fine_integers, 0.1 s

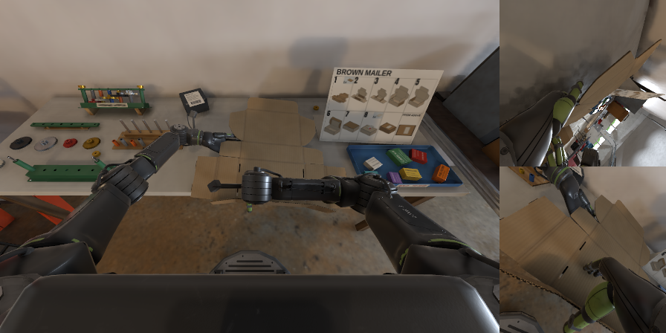R 357 0 755, -11 0 -99, 99 -2 -11, 96, tips 15 -13 123, 21 106 124, 4 106 125, -13 107 122, -28 102 104. L 571 49 819, -17 -91 38, -22 41 89, 0, tips 56 -104 74, 19 -108 123, 4 -107 125, -13 -107 121, -32 -102 104. Base. Head 0 55. Camera 95 1 1297, 57 0 -82, 0 -100 0
35672,-30,75505,-21919,-21385,1121,9600,1531,-1251,12291,2127,10584,12418,435,10622,12528,-1264,10696,12156,-2765,10166,10370,57085,4865,81869,11456,-2789,934,0,5594,-10384,7422,1883,-10768,12329,392,-10732,12486,-1254,-10715,12143,-3166,-10232,10355,0,0,0,15,9601

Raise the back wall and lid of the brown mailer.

35655,14,75309,-21919,-21386,1122,9600,1539,-1206,12329,2147,10548,12417,362,10588,12505,-1258,10714,12151,-2835,10458,10184,57067,4850,81903,11455,-2786,929,56,5600,-10391,7423,2057,-10674,12419,392,-10432,12686,-1270,-10766,12122,-3203,-10300,10312,1,-1,-1,2,9595
